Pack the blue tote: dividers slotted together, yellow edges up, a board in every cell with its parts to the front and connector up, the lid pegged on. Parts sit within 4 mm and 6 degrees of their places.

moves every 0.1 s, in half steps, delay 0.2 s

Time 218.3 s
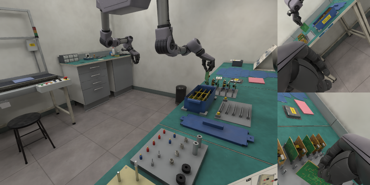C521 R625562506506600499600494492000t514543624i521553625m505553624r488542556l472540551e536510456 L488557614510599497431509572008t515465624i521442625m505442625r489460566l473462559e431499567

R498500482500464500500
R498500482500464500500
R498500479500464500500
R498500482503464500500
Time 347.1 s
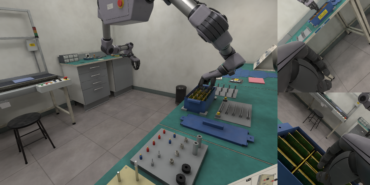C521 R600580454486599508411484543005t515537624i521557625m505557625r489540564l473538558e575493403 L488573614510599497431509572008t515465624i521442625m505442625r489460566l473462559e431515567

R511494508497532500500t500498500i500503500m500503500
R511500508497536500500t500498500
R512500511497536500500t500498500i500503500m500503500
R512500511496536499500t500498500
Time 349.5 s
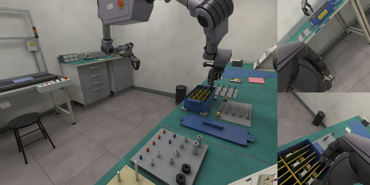C521 R614576466498600503534498594039t515520624i523574625m505574625r489540566l473538560e566483389 L488573614510599498431509572008t515465624i521442625m505442625r489460566l473462559e431515567

R510498507496532499500
R509500505497524500500i500501500m500502500
R506502506499516499500i500501500
hold
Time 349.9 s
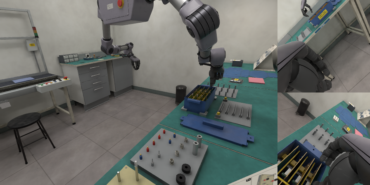C521 R617575468500600501556500583044t515517624i523577625m505577625r489540566l473538560e558491391 L488573614510599498431509572008t515465624i521442625m505442625r489460566l473462559e431515567

hold
R501500499
hold
Rt500499500
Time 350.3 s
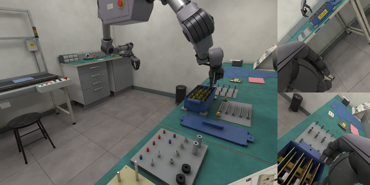C521 R618575469500600500562500579046t515517624i523577625m505578625r489540566l473538560e556493392 L488573614510599498431509572008t515465624i521442625m505442625r489460566l473462559e431515567

Rt500496501i500504501m500495499
Rt500488502i501513502m500483489
Rt500479501i502522501m500470471
Rt500477499i502521499m500471455
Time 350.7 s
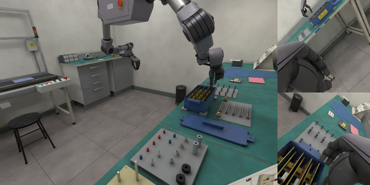C521 R618575469500600500562500579048t515514624i523580626m505576624r489540566l473538560e556493392 L488573614510599497431509572008t515465624i521442625m505442625r489460566l473462559e431515567

Rt500483497i501514497m500485464
Rm500495479
Rm500499492
hold
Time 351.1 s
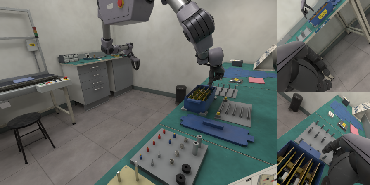C521 R618575469500600500562500579068t515490624i526603625m505545579r489540566l473538560e556493392 L488573614510599498431509572008t515465624i521442625m505442625r489460566l473462559e431515567

hold
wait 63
R500500500500502500500t501502501i500498501
R501500501500504500500t500507501i499494501
R503502503500506500500t500508502i499493502
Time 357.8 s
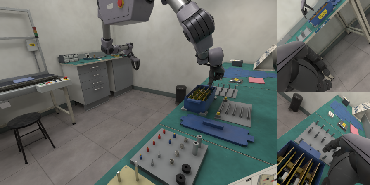C521 R618575469500600500562500579071t515488623i526605624m505543574r489540566l473538560e556493392 L488573614510599498431509572008t515465624i521442625m505442625r489460566l473462559e431515567

R504504504501508499500t500513503i499487503m500500498r500500498l500500498
R504504504501508499500t500502500i500499500m500501500r500500499l500499500
R503504506501508499500t500503499i500497499m500500501r500500501
R504504504501510499500t500504498i500497498m500500501r500500501l500500501
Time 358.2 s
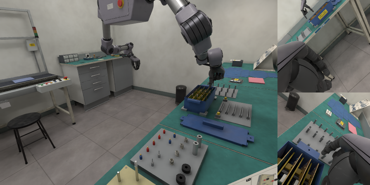C521 R618576469501600500565499576056t515498626i525595627m505543573r489540565l473538559e555495393 L488573614510599498431509572008t515465624i521442625m505442625r489460566l473462559e431515567

R504504504501510499500t500508499i499492499
R504504504501510499500t500510500i499491500
R504506504501510499500t500506500i499490500
R504506504503510500500t500507500i499489500
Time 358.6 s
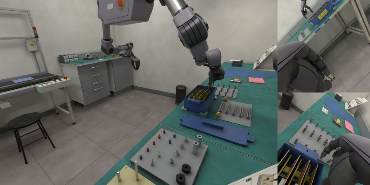C521 R619577470501600501570498571047t515504624i524589626m505544574r489540566l473537560e552498395 L488573614510599498431509572008t515465624i521442625m505442625r489460566l473462559e431515567

R504504504503510500500t500508500i499489500
R504504504501510499500t500510500i499489500
R504504504501508499500t500510500i500495500
R503506506501508499500t500508500i500495500
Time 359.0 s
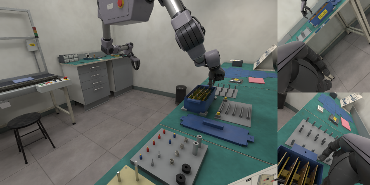C521 R620578471502600503575497566031t515513624i523576626m505544574r489540566l473538560e550500397 L488573614510599498431509572008t515465624i521442625m505442625r489460566l473462559e431515567

R504506504501510499500t500508500i499494500
R504506504500510500500t500509500i499490500
R504506504500508500500t500510500i499494500
R503508503t500509500i499494500
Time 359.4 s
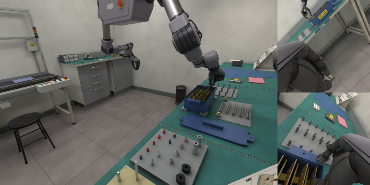C521 R621579472503600504579496561017t515524624i522568626m505544574r489540566l473538560e548503400 L488573614510599498431509572008t515465624i521442625m505442625r489460566l473462559e431515567

R501510501501502499500t500503500i500496500
R500510500t500501500i500497500
R500506500t500506498i499491497m500500499r500500499l500500499
Rt500501500i500499500m500500501r500500501l500500501
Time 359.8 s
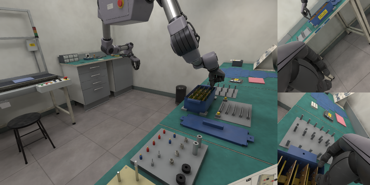C521 R622581473503600504581495559005t515532624i522561626m505544574r489540566l473538560e547506402 L488573614510599498431509572008t515465624i521442625m505442625r489460566l473462559e431515567

Rt500502499i500497499m500500499r500499500l500500499
Rt501504499i500496499m500500498r500500498l500500499
Rt500499501i500502501m500500499r500500499l500500499
R500502500t500498501m500500501r500501500l500500501
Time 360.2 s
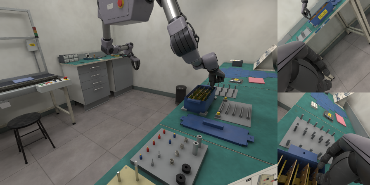C521 R622581473503600504581495559001t515535624i521557625m505544574r489540566l473538559e546506402 L488573614510599498431509572008t515465624i521442625m505442625r489460566l473462559e431515567

R500502500499502501500
R500502500499504501500i500502500r500500501
R503502500500506500500
R504504498500506500500
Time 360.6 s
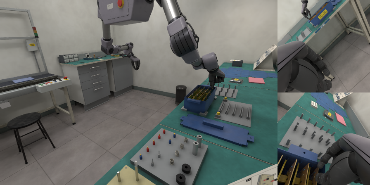C521 R622581473503600503581496558002t515534624i521559626m505544574r489540566l473538560e546506403 L488573614510599498431509572008t515465624i521442625m505442625r489460566l473462559e431515567

R503506497499506501500
R501506499499506501500
R500506500
R500506500
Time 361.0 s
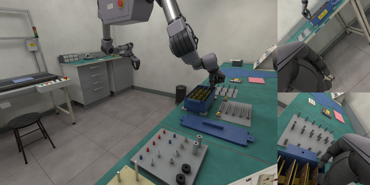C521 R622582472502600503584496554003t515534624i522559626m505544574r489540566l473538560e546507404 L488573614510599498431509572008t515465624i521442625m505442625r489460566l473462559e431515567

R500506500
R500508500
hold
R499510499
hold
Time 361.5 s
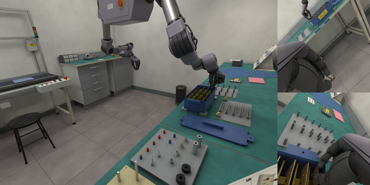C521 R622583472502600503584496554003t515533624i522559626m505544574r489540566l473538560e545508405 L488573614510599497431509572008t515465624i521442625m505442625r489460566l473462559e431515567

hold
R500510497
hold
R500510497500502500500
R501508496t500501501
R501508496500504500500
R501508496501506499500
R500510497
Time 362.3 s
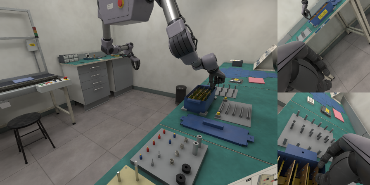C521 R623583472502600503585497553003t515533624i522559625m505544574r489540566l473538560e546508405 L488573614510599497431509572008t515465624i521442625m505442625r489460566l473462559e431515567

R500510497500504500500
R500510497500504500500
R500510497
Rt500500499
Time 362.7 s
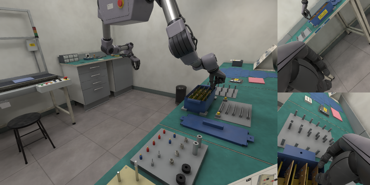C521 R623582472502600503586497550003t515534625i522559625m505544574r489540566l473538560e545508405 L489573614510599497431509572008t515465624i521442625m505442625r489460566l473462559e431515567

hold
hold
hold
R500508500494502503500
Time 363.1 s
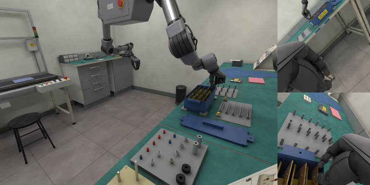C521 R623583472502600503587497549003t515534624i522559625m505544574r489540566l473538560e545508405 L489573614510599497431509572008t515465624i521442625m505442625r489460566l473462559e431515567

R500508500492502506500
R500508500493504507500
R497508497496506504500
R496508496497506503500
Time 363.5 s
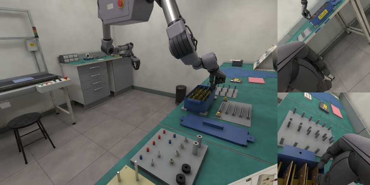C521 R623583472500600500587500549002t515533624i521558625m505544574r489540566l473538560e546509406 L489573615510599498431509572008t515465624i521442625m505442625r489460566l473462559e431515567

Ri500503501
hold
Ri500503501
Ri500504501
hold
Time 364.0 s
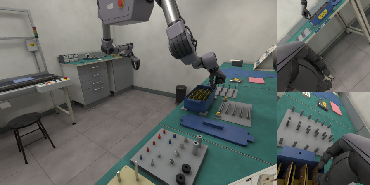C521 R623583472499600499589502546002t515533624i521558625m505544574r489540566l473538560e546510407 L489573614510599498431509572008t515465624i521442625m505442625r489460566l473462559e431515567

Ri500504502
Ri500504502
R494508497
R493510499i500505501
R494510500
R496508499i500506501
R497504497
hold
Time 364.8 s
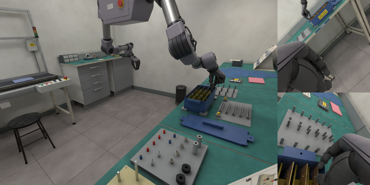C521 R623583473499600499589502546002t515533624i521558625m505544574r489540566l473538560e545510407 L489573614510599498431509572008t515465624i521442625m505442625r489460566l473462559e431515567

R497502500i500505502
R497500500
R499498499
R499496499
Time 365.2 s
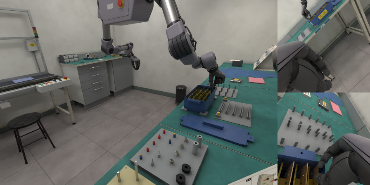C521 R622583472498600499589502546003t515533624i522560625m505544574r489540566l473538560e545510407 L488573614510599497431509572008t515465624i521442625m505442625r489460566l473462559e431515567

R499492499t500499500i500504500
R496490496500498500500t500498500i500504500
R494492492500496500500t500499500i500499499
R493496487500492500500t500496500i500500499
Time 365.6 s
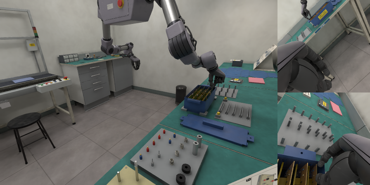C521 R622582472498600498589503546005t515533624i522563627m505544574r489540566l473538560e546509406 L488573614510599497431509572008t515465624i521442625m505442625r489460566l473462559e431515567

R490500485500490500500t500498500i500498499
R488502483500488500500t500495500i500503499
R488502483500488500500t500498500i500501500
R490502485500488500500t500495500i500504500
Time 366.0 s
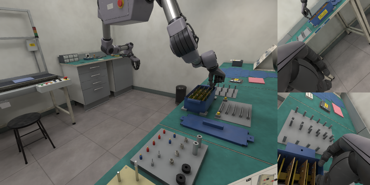C521 R620581470498600498587503550008t515530624i522564626m505544574r489540566l473538560e546506403 L488573614510599497431509572008t515465624i521442625m505442625r489460566l473462559e431515567

R490502487501490499500t501493500i501506500
R494504492t501490500i501510500
Rt500492500
R500502500
